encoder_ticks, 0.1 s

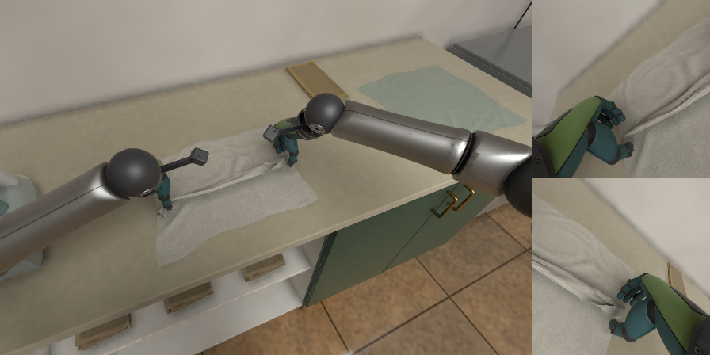R joints 75 29 -85 89 54 -57 41, 625 -46 40, -1 0 -100, 90 44 -1, 40, tips 15 19 124, 21 74 125, 4 75 125, -13 75 121, -28 76 109. L joints 43 48 -55 123 27 -99 80, 493 232 40, -1 1 -100, -90 -44 1, 41, tips 15 -19 124, 21 -75 126, 4 -75 125, -12 -74 122, -27 -76 109. Camera 127 0 547, 64 0 -77, 1 -100 0
2897,2379,1078,3056,2662,1396,2512,40,15,19,124,21,74,125,4,75,125,-13,75,121,-28,76,109,2541,2599,1428,3444,2351,918,2958,41,15,-19,124,21,-75,126,4,-75,125,-12,-74,122,-27,-76,109

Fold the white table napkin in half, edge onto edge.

2911,2342,1087,2993,2690,1396,2477,40,15,19,124,21,75,125,4,75,125,-13,75,121,-28,77,109,2562,2599,1444,3405,2372,935,2924,41,15,-19,124,21,-75,125,4,-75,125,-12,-74,122,-27,-77,109
